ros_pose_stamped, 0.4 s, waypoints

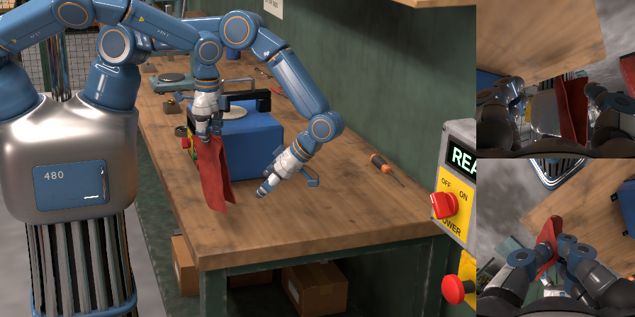R 253 343 1109, 0 0 -100, -79 61 0, 0, tips 0 -13 118, 14 8 120, -17 6 119. L 327 480 988, -36 -53 -77, 82 -57 1, 78, tips 0 50 116, 15 -50 118, -15 -51 118. Camera 1710 8 1682, -88 25 -40, 27 96 0
right_pose: {position: {x: 0.2534, y: 0.3433, z: 1.1086}, orientation: {x: 0.440, y: -0.898, z: -0.002, w: 0.001}}
right_gripper: {position: 0.0000}
right_thumb: {thumb_x: 0.0000, thumb_y: -0.0129, thumb_z: 0.1177}
right_index: {index_x: 0.0138, index_y: 0.0081, index_z: 0.1197}
right_middle: {middle_x: -0.0174, middle_y: 0.0065, middle_z: 0.1189}
left_pose: {position: {x: 0.3271, y: 0.4799, z: 0.9877}, orientation: {x: 0.834, y: 0.435, z: -0.298, w: 0.163}}
left_gripper: {position: 0.0782}
left_thumb: {thumb_x: 0.0000, thumb_y: 0.0503, thumb_z: 0.1162}
left_index: {index_x: 0.0151, index_y: -0.0503, index_z: 0.1176}
left_middle: {middle_x: -0.0151, middle_y: -0.0507, middle_z: 0.1177}

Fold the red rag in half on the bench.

right_pose: {position: {x: 0.2579, y: 0.3441, z: 1.1146}, orientation: {x: 0.559, y: -0.829, z: -0.001, w: 0.001}}
right_thumb: {thumb_x: 0.0000, thumb_y: 0.0016, thumb_z: 0.1075}
right_index: {index_x: 0.0152, index_y: -0.0030, index_z: 0.1142}
right_middle: {middle_x: -0.0151, middle_y: -0.0026, middle_z: 0.1139}
left_pose: {position: {x: 0.3143, y: 0.4565, z: 0.9817}, orientation: {x: 0.776, y: 0.464, z: -0.363, w: 0.224}}
left_gripper: {position: 0.0795}
left_thumb: {thumb_x: 0.0000, thumb_y: 0.0523, thumb_z: 0.1162}
left_index: {index_x: 0.0151, index_y: -0.0496, index_z: 0.1176}
